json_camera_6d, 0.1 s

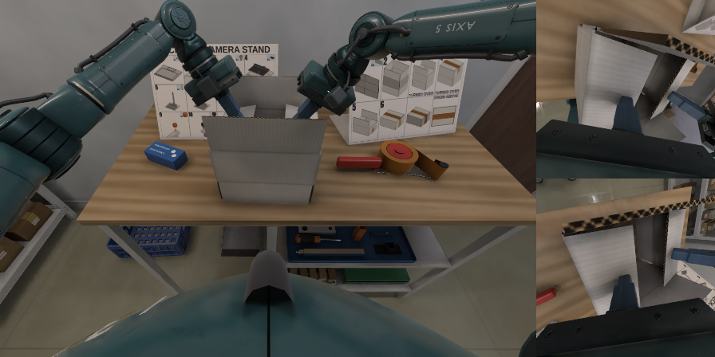R 68 -135 516, -50 45 74, -87 -33 -38, 0. L -67 -139 519, 50 69 53, 86 -34 -37, 0. Base. Head 0 48. Camera 1355, 0 -67 -74
{"right": {"position": [0.068, -0.135, 0.516], "rotation": [-0.075, 0.830, -0.553, -0.865, -0.330, -0.378], "gripper": 0.000}, "left": {"position": [-0.067, -0.139, 0.519], "rotation": [0.080, -0.641, 0.763, 0.863, -0.339, -0.375], "gripper": 0.000}, "base": [0.000, 0.000, 0.000], "head": [0.002, 0.839]}

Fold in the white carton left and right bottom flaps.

{"right": {"position": [0.068, -0.130, 0.521], "rotation": [-0.078, 0.836, -0.543, -0.882, -0.312, -0.353], "gripper": 0.000}, "left": {"position": [-0.068, -0.134, 0.526], "rotation": [0.082, -0.625, 0.776, 0.884, -0.314, -0.346], "gripper": 0.001}, "base": [0.000, 0.000, 0.000], "head": [0.002, 0.838]}
